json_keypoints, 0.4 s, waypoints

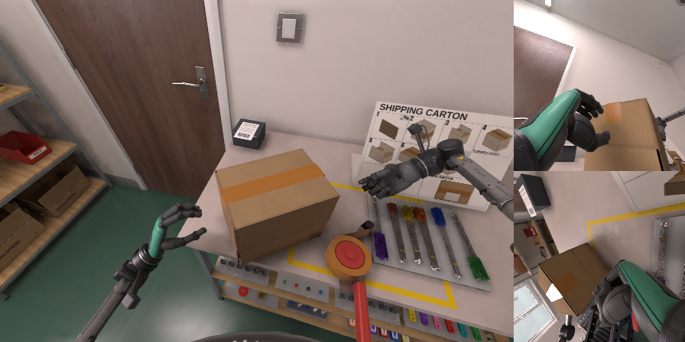R 471 -294 990, -36 93 9, 29 20 -94, 0, tips 22 44 80, 17 48 124, 6 44 74, -10 40 66, -22 38 60. L 369 143 954, 34 -94 -1, -40 -14 -91, 36, tips 15 -21 124, 21 -72 125, 4 -72 125, -12 -73 122, -28 -74 109. Base. Head 0 45. Camera 93 -5 1432, 69 0 -72, 0 -100 0
{"right": {"points": [514.8, -405.3, 979.3, 468.6, -295.9, 999.0, 474.4, -291.9, 980.2], "thumb": [21.6, 44.0, 80.5], "index": [17.2, 48.0, 124.3], "middle": [6.2, 43.7, 74.3], "ring": [-9.7, 39.8, 66.4], "little": [-22.3, 38.5, 59.9]}, "left": {"points": [328.4, 256.5, 955.0, 357.4, 139.6, 928.8, 379.8, 147.2, 979.6], "thumb": [14.7, -21.3, 124.0], "index": [21.1, -72.4, 125.5], "middle": [4.1, -72.3, 125.4], "ring": [-12.2, -73.2, 121.6], "little": [-28.0, -74.2, 109.3]}, "base": [0.0, 0.0, 0.000], "head": [0.000, 0.786]}

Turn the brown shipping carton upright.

{"right": {"points": [513.0, -402.3, 981.9, 467.0, -292.6, 1001.0, 472.9, -288.7, 982.3], "thumb": [21.5, 43.9, 80.4], "index": [17.1, 48.1, 124.3], "middle": [6.0, 43.4, 74.0], "ring": [-9.5, 39.6, 66.9], "little": [-22.0, 38.6, 60.1]}, "left": {"points": [327.0, 259.7, 954.2, 356.1, 142.7, 929.0, 378.4, 150.6, 979.5], "thumb": [14.8, -21.2, 124.0], "index": [21.1, -71.7, 125.4], "ring": [-12.2, -72.7, 121.6], "little": [-27.9, -74.4, 109.3]}, "base": [7.3, -14.1, 0.036]}
